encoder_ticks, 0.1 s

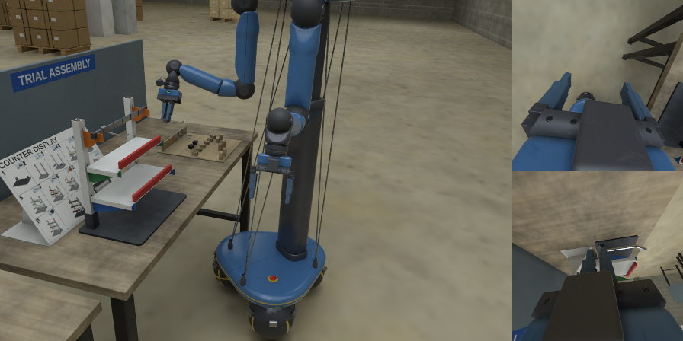R joints 31 -7 118 28 -101 111, 414 -295 967, 34 34 -88, -72 70 -1, 12. L joints 45 0 112 0 -92 6, 379 513 962, 24 25 -94, 77 -64 3, 94. Torso joints 787. Base. Camera 963 1387 1537, -47 -77 -42, -86 50 4
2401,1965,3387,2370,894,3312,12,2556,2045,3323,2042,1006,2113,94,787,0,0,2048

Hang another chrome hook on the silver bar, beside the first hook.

2298,1950,3454,2346,890,3420,0,2556,2045,3323,2043,1006,2113,94,787,0,0,2048
